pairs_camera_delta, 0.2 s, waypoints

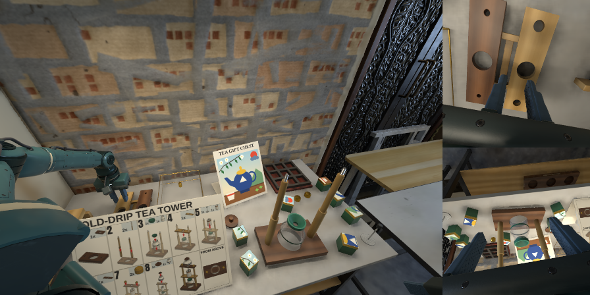R 336 293 325, -17 50 85, -93 21 -31, 98. L -425 217 723, 0 84 54, -98 10 -15, 28. Base. Head 27 33. Camera 676, 0 -84 -55

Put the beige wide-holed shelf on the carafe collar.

R: position x=+0 y=+0 z=+0 | L: position x=+1 y=+20 z=+13 rotation rx=+0.1 ry=+0.0 rz=+0.0
